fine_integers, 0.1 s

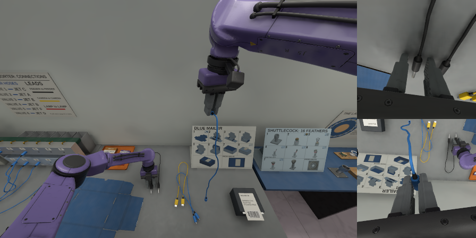R 449 -102 578, 4 1 -100, -22 97 0, 13. L 461 168 16, -37 -5 -93, 12 -99 0, 28. Base. Head 0 38. Camera 136 0 787, 79 0 -62, 0 -100 0
44929,-10215,57847,-3501,30838,51,1277,46107,16807,1638,30543,1910,-5930,2844,0,0,0,4,6647

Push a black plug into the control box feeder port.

44933,-10220,57848,-3501,30841,50,14,46132,16777,1608,30543,1922,-5915,2847,-1,0,1,-8,6642
